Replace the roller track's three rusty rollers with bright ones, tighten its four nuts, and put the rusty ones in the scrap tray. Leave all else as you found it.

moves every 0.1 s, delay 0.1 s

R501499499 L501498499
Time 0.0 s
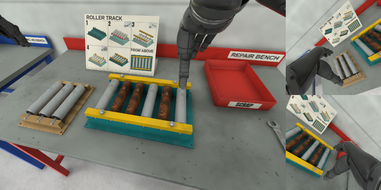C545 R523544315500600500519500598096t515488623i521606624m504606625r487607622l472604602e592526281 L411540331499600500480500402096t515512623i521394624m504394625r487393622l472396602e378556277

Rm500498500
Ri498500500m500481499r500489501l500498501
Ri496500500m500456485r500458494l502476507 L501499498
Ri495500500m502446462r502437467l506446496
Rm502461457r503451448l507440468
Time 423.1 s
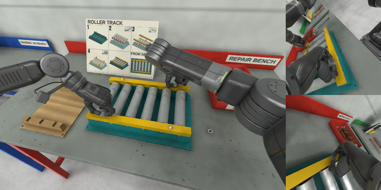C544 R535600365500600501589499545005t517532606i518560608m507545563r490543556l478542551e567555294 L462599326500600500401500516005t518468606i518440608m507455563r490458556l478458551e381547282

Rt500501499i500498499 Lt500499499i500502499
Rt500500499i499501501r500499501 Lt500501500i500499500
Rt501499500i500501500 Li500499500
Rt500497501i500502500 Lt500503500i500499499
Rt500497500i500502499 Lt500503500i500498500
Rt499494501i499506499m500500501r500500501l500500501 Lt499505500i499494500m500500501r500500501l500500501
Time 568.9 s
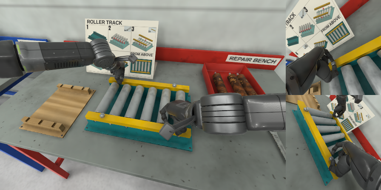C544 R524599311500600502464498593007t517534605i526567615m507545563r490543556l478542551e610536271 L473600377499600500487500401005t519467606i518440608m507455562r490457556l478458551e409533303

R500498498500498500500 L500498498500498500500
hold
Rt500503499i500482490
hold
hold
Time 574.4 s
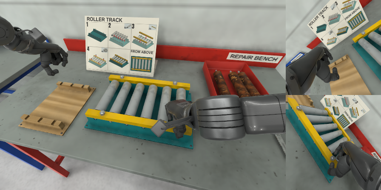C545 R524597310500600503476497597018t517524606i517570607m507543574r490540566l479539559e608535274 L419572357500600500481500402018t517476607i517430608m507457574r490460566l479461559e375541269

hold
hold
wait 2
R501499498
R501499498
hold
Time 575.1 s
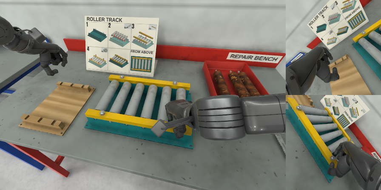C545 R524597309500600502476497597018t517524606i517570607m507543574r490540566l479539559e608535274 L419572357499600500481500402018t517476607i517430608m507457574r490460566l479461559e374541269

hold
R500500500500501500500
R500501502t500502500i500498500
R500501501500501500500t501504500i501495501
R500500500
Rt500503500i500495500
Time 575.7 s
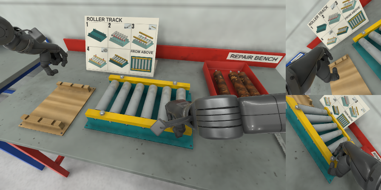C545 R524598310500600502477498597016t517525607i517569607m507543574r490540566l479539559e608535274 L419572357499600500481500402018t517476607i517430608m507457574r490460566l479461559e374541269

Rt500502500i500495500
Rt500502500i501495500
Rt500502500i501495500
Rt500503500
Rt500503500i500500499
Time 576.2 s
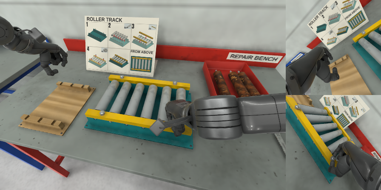C545 R523598310500600502477498597008t517530607i518561608m507543574r490540566l479539559e607535274 L419572357499600500481500402018t517476607i517430608m507457574r490460566l479461559e374541269

Rt500500499i500499499
Rt500501498i500496498m500500499r500500499
Rt501503498i501493497m500500497r500500497l501500497
R501499499500501500500t501505498i501492497
R501499498500508500500i501493497m500500497r500500497
R501499498500514501500m500500497r500500497l500500498
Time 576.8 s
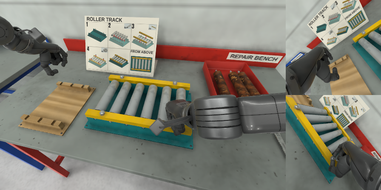C545 R523598310500600502479498598005t518532606i518560608m507543571r490540563l479539557e607535274 L419572357499600500481500402018t517476607i517430608m507457574r490460566l479461559e374541269

R501500498500517501500t500505498m500500497l500500498
R500500498500518500500m500500497r500500497l500501498
R500500498500519500500m500500497l500501498e481495512
R500500498500519500500m500500497r500501497l500501498
R501500498500518500500
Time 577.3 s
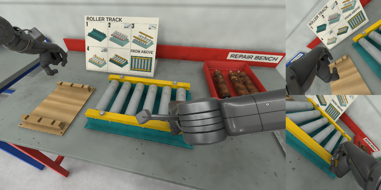C545 R523597310499600502511498599004t517533606i518560608m507544566r490540559l479540554e600534279 L419572357499600500481500402018t517476607i517430608m507457574r490460566l479461559e374540269

R501500498500518500500m500501498r500501498l500501498
R501500498500518501500
R500500498500518501500
R500500498500514500500m500501499r500501499l500501499
R500500499500509500500
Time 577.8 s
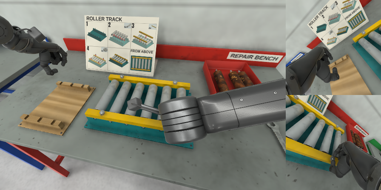C545 R523597310499600503542498591005t516533606i518561609m507545564r490542557l479541551e592534284 L419571357499600500481500402018t517476607i517430608m507457574r490460566l479461559e374540269

R501500499500506500500
R501499499500498500500
hold
hold
hold
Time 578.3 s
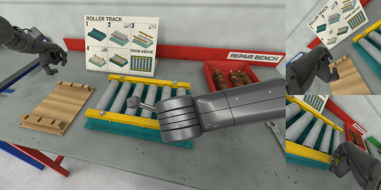C545 R523597310499600503544498590006t516533606i518560608m507545563r490542556l478542551e591534284 L419571357499600500481500402018t517476607i517430608m507457574r490460566l479461559e374540269

hold
Rt502503499i501495498
Rt500501500i500499500
Rt500499500i500501500
Rt500498500i500502500
Rt500497500i500503500
Rt500497500
Rt500493501i499507499m500499503r500499502l500499502
Rm500499506r500499504l500499503
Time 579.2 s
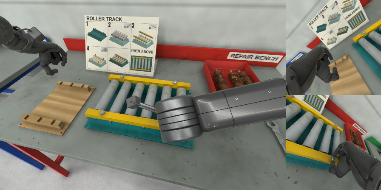C545 R523597310499600503544498590010t516529606i518563609m507545563r490542556l478542551e591534284 L419572357500600500481500402018t517476607i517430608m507457574r490460566l479461559e375540269

Rt501497500m500500506l501498506
Rm500500506r500499506l500499504
Rm500499505l500500503
Rr500499505l500500502
Rl501499503
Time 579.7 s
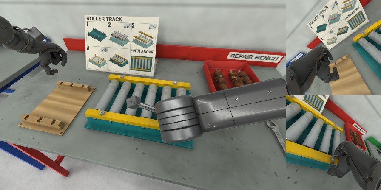C545 R523597310499600503544498590018t517524607i517569608m507544572r490540563l478540557e591534284 L419571357499600500481500402018t517476607i517430608m507457574r490460566l479461559e375540269

Rm500500501
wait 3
R501499499
hold
hold
R501489499
R503478499500501500500
R515475497500507500500e508481490
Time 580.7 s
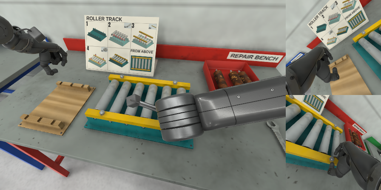C545 R523594310499600503544498590017t517524607i517569608m507543574r490540566l479539560e591533284 L419572357499600500481500402018t517476607i517430608m507457574r490460566l479461559e375540269

R529480494500514500500e514475484 Le500498499
R537488493500516501500
R538496493500516501500e520487482
R537499494500516500500e516484482
R536499494500516500500
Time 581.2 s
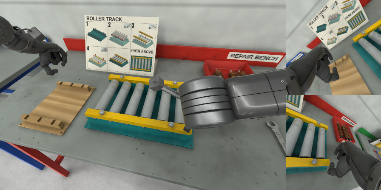C545 R537588308499600503562499579017t517524607i517569608m507543574r490540566l479539560e599525277 L419571357499600500481500402018t517476607i517430608m507457574r490460566l479461559e374540269

R536498494500516500500
R537500494499516500500e517495483
R537500495500516500500e514488480
R535499495500516500500
R534500494500516500500
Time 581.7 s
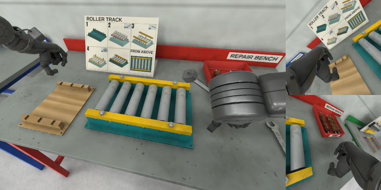C545 R558588305499600503583499555017t517524607i517569608m507543574r490540566l479539560e608520267 L419571357499600500481500402018t517476607i517430608m507457574r490460566l479461559e374540269

R535499495500516500500
R537504494500515500500e518506483
R539507493500515500500
R541509492500515500500
R540511492500515500500
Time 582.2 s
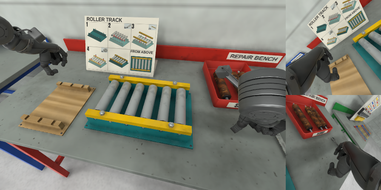C545 R577590303499600503596500529017t517524607i517569608m507543574r490540566l479539560e619523257 L419572357500600500481500402018t517476607i517430608m507457574r490460566l479461559e374540269

R540510492500514500500
R540510491500514500500e515510478
R540510491500515500500
R541509491500515500500
R541509491500515500500
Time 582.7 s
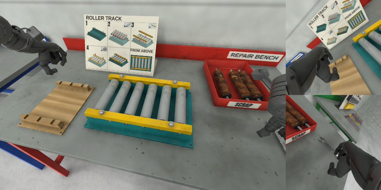C545 R598595299499600503600500503017t517524607i517569608m507543574r490540566l479539560e628529245 L419571357499600500481500402018t517476607i517430608m507457574r490460566l479461559e374540269

R539512491500514500500
R531517494500511500500
R523522496500507500500
R518525496500505500500
R516524496500504500500
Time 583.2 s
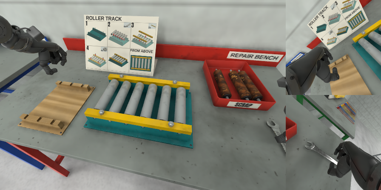C545 R613603296499600502599501484017t517524607i517569608m507543574r490540566l479539560e633537237 L419571357499600500481500402018t517476607i517430608m507457574r490460566l479461559e374540269

R510517497
R504512497500501499500
R500508498
R500507499
R500504500
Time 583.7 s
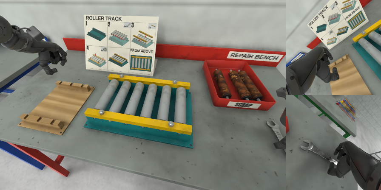C545 R618612295500600502598501480017t517524607i517569608m507543574r490540566l479539560e634541236 L419571357499600500481500402018t517476607i517430608m507457574r490460566l479461559e374540269

hold
hold
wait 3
R500501499
R500503499501501500500
R499503500
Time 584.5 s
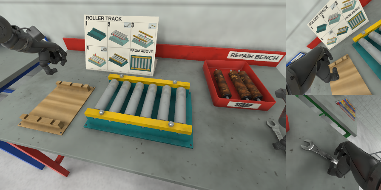C545 R618614295500600502598500481017t517524607i517569608m507543574r490540566l479539560e634541237 L419571357499600500481500402018t517476607i517430608m507457574r490460566l479461559e374540269

R499503500500501500500
R499503500
R500503500
hold
R500500499
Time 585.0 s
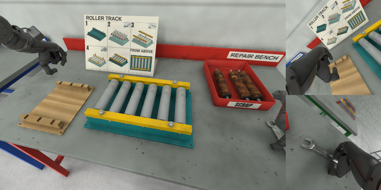C545 R618616296500600502598500479017t517524607i517569608m507543574r490540566l479539560e634542238 L419571357499600500481500402018t517476607i517430608m507457574r490460566l479461559e374540269

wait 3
R500500499
hold
R500501499
hold
hold
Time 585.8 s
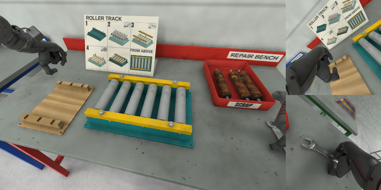C545 R617617296500600503598501479017t517524607i517569608m507543574r490540566l479539560e634542238 L419571357499600500481500402018t517476607i517430608m507457574r490460566l479461559e374540269

R501500499
R500501499
R500501499
hold
hold
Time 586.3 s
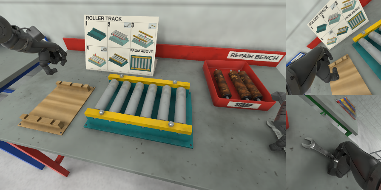C545 R618617296500600503598500479017t517524607i517569607m507543574r490540566l479539560e634542238 L419571357499600500481500402018t517476607i517430608m507457574r490460566l479461559e374540269

Rt501505500i501496501
hold
Ri500495501
Ri500495500
Rt500501500i500495500
Rt500502500i500501500
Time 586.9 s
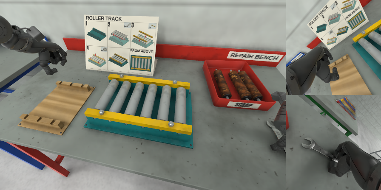C545 R618617296500600503598500479009t518530607i518563608m507543574r490540566l479539560e634542238 L419571357499600500481500402018t517476607i517430608m507457574r490460566l479461559e374540269

Rt500503500
Rt500504500
Rt500500499i500498500
R501500499t500504497i501494498m500500498r500501498l500500498
Rt501508496i502490496m500500497r500500497
Rt501510496i502490496m500500497r500500497l500500497
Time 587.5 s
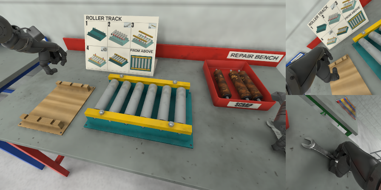C545 R618617296500600502598500479005t518533605i518561607m507543573r490540565l479539558e634542238 L419571357499600500481500402018t517476607i517430608m507457574r490460566l479461559e374540269

Rt501510496i501490496m500500497r500500497
Rt502515493i503486493m500500497r500500497l501500498
Rt503519489i504482489m500500497r500500497l501501498
Rt502519489m500500497r500500497l500501498
Ri497482489m500500497l500500498
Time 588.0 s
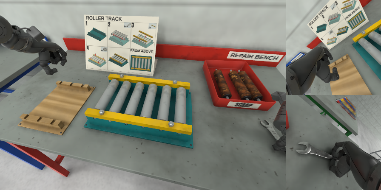C545 R618617296500600503598501479002t516535605i522560607m507544568r490540560l479540555e634542238 L419571357499600500481500402018t517476607i517430608m507457574r490460566l479461559e374540269

R500499499t505516491i501484491m500500497r500501498l500500498
R500495498t506513494i502486493m500501498l500501498
R501491498t505510495i501489495m500501500r499502499l500501499
R501489499t504508496i500492496m500500501r499501501l500500501
R500491499t502507496i500495498m500500502l500500502
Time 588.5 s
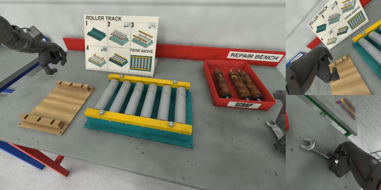C545 R618615295500600503598501479003t518534607i518558606m507544565r490542558l479541552e634542237 L419571357499600500481500402018t517476607i517430608m507457574r490460566l479461559e374540269

Rt502508495m500500502r500500502
Rt502509495m500500502
Rt502511494i501493498
hold
Rt502512493i502492497
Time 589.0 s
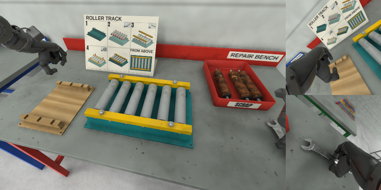C545 R618614295500600503598501479003t518534607i518558607m507544567r490542560l478541554e634541237 L419571357499600500481500402018t517476607i517430608m507457574r490460566l479461559e374540269

R500498499
Rt501514492i501491496
hold
Rt502515491i501490496m500500499r500500499
hold
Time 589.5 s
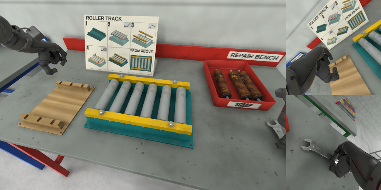C545 R618613295500600503598501479003t518534607i518558607m507544567r490542560l478541554e634541237 L419571357499600500481500402018t517476607i517430608m507457574r490460566l479461559e374540269

R500501499t502516490i502490495m500500498r500500498l500500499
R500503500t502515491m500500497r500501498l500500498
R500504500t502512492i501493497r500501498l500501498
R500504499t502511493i501495498m500501498r500501498l500501498
R500504499t502510494i501496499
R500503499t501509494
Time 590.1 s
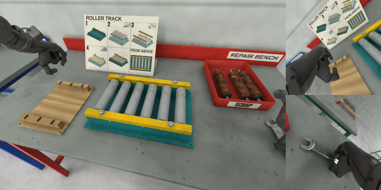C545 R617615296500600503598501479003t518533608i519558607m507544564r490542557l478541552e634542237 L419571357499600500481500402018t517476607i517430608m507457574r490460566l479461559e374540269

Rt501508496i500495499m500500499
Rt501507496
Rt501506497i501494497
hold
R500500498t501504498i501495498
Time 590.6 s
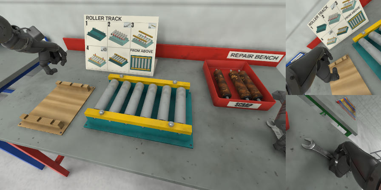C545 R617616296500600502598501479004t518534606i518560609m507545563r490543556l478542551e634542238 L419571357499600500481500402018t517476607i517430608m507457574r490460566l479461559e374540269

Rt500502499i500498499
Rt499500500i500501500
Rt500499500i500502500
Rt500498500i500502500
Rt500497500i499503500
Rt500494501i499506500m500500502r500499501l500499501
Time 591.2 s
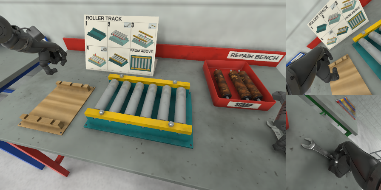C545 R617616295500600502598501479007t518532606i518563609m507545563r490543556l478542551e634543238 L419571357499600500481500402018t517476607i517430608m507457574r490460566l479461559e374540269

Rt499492500i499507499m500499506r500498504l500500503
Rt499494500m500498507r500499504l500499504
Ri500502499m499499507
Rm499500505r500499505l501498504
Rm500500504r500499505
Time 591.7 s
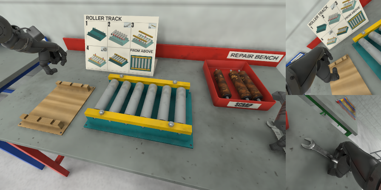C545 R617617295500600502598501479017t517524606i517570608m506543571r490541561l478540555e634543238 L419571357499600500481500402018t517476607i517430608m507457574r490460566l479461559e374540269

Rm500500502l501499503
Rr500500502
Rl500500501
R501498500l500500501
R501491500
R501484501e499492499
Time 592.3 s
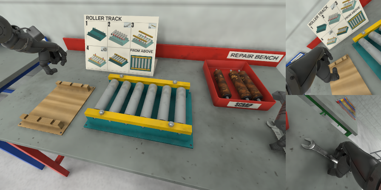C545 R618616296500600502598501479017t517524606i517570608m506543574r490540566l479539559e634542238 L419571357499600500481500402018t517476607i517430608m507457574r490460566l479461559e374540269

R501483503
R502485505
R503487506
R503489507
R501493504
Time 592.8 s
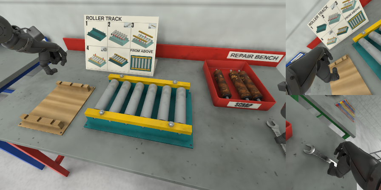C545 R619609298500600503598501479017t517524606i517570608m506543574r490540566l479539560e634539237 L419571357499600500481500402018t517476607i517430608m507457574r490460566l479461559e374540269

hold
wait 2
Rt500499501i500501502m500500501
Rt500494509i500508511m500501512
Rt502482517i501522517m499513534
Rt499472515i505530512m499544546
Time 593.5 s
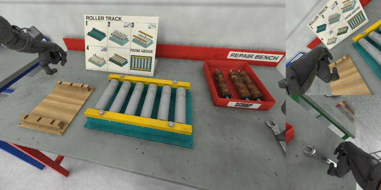C545 R619608299500600503598501479021t517522609i517573613m506543578r490540566l479539560e633539238 L419571357499600500481500402018t517476607i517430608m507457574r490460566l479461559e374540269

Rt499473507i505524504m501557536
Rt498482500i505512500m501545515
Rt498492498m501524501
hold
Ri501501500
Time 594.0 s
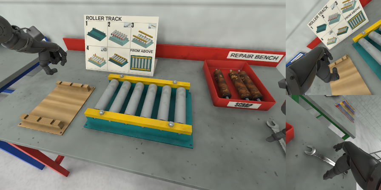C545 R619608299500600502598501479096t516489623i523605625m506603626r490540566l479539560e633539238 L419571357499600500481500402018t517476607i517430608m507457574r490460566l479461559e374540269

Rm500501500
hold
hold
Rt500509502i500495501m500497500
Rt500514502i500489501m500491500
Rt500516501i500486501m500488500
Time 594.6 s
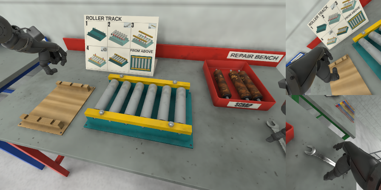C545 R619608299500600503598501479096t515488623i524606624m506607625r490540566l479539560e633539238 L419571357499600500481500402018t517476607i517430608m507457574r490460566l479461559e374540269

Rt500512500i500488500m500488500
Rt500511500i500489500m500488500
Rt500513500i500489500m500488500
Rt500515500i500489500m500488500
Rt500511500i500488500m500488500
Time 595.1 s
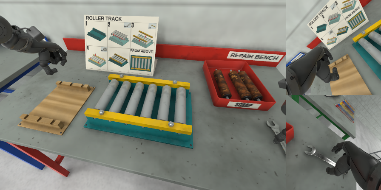C545 R619608299500600503598501479058t515512625i524583626m506586625r490540566l479539560e633539238 L419571357499600500481500402018t517476607i517430608m507457574r490460566l479461559e374540269

Rt500502500i500495500m500488500
Rt500502500i500494500m500495500
Rt500499500i500499500m500498500
Rt500504499i500496499m500499499r500500499l500500499
Rt500501500i500498500m500497500r500500501l501500500
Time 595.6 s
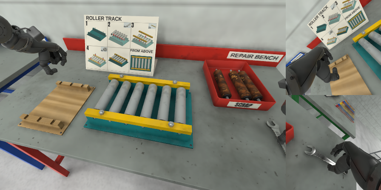C545 R619608299500600503598501479036t515522625i524572626m506573625r490540566l479539560e633539238 L419571357499600500481500402018t517476607i517430608m507457574r490460566l479461559e374540269

Rt500503500i500498500m500498500r499500500l501500500
Rt500506499i500497500m500497500r500500498l500500498
Rt499500500i500501500m500499500r500500499l499500500
Rt500498500i500501500r500500501l500500501
hold
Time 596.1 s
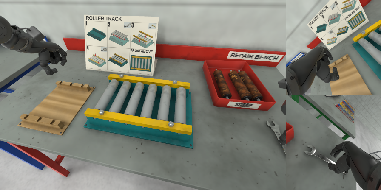C545 R619608299500600503598501479029t515526624i524569625m506569625r490540565l478539559e633539238 L419571357499600500481500402018t517476607i517430608m507457574r490460566l479461559e374540269

hold
R501502499
R501505500
R500507500
R499507499
R499506499
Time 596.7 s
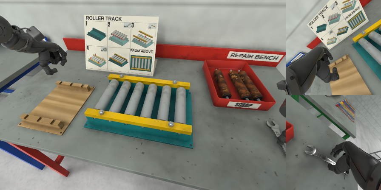C545 R619610299500600502598500479031t515524624i524570625m506569625r490540566l479539560e633540239 L419571357499600500481500402018t517476607i517430608m507457574r490460566l479461559e374540269

R499505500
R500503500
hold
hold
R500499499
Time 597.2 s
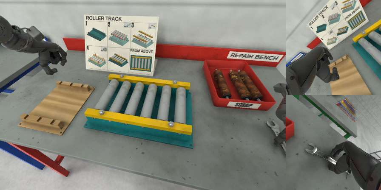C545 R619612299500600502598501479031t515524624i524570625m506569625r490540566l479539560e633540239 L419571357499600500481500402018t517476607i517430608m507457574r490460566l479461559e374540269

hold
hold
hold
R499499500
hold
R500499499
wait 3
R500501499
hold
R500502499
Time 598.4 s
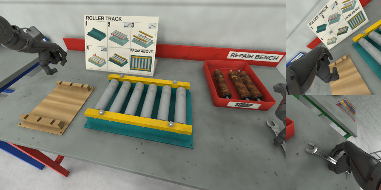C545 R618612299500600503598501479031t515524624i524570625m506569625r490540566l479539560e633541240 L419571357499600500481500402018t517476607i517430608m507457574r490460566l479461559e374540269

Rm500501500
hold
Rm501501501
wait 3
Rt500504500i500495500m500496500
hold
Rt500504500i500495500m500496500
R500501499t500504500i500495500m500496500
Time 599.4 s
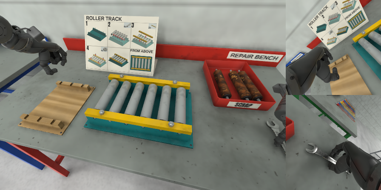C545 R618613300500600502598500479026t515526624i524567625m507567625r490540566l479539560e633541240 L419571357499600500481500402018t517476607i517430608m507457574r490460566l479461559e374540269

Ri500495500m500496500
R500501499500500501500t500504500i500494499m500496500
Rt500504500i500494499m500496500
Ri500494500m500495500
Rt499500500i499500500m499500500
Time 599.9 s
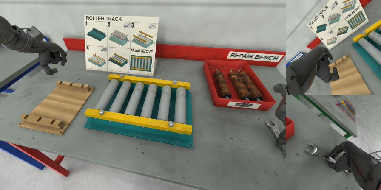C545 R618612299500600503598500479015t515531624i524561625m507561625r490540566l479539560e633541240 L419571357499600500481500402018t517476607i517430608m507457574r490460566l479461559e374540269

Rt500506498i499498499m500499499r500500499l500500499
Rt500508498m500499499r500500497l500500498
R500501499t501508498i499496499m500497499l500500497
Rr500500497
R501498499l500501498
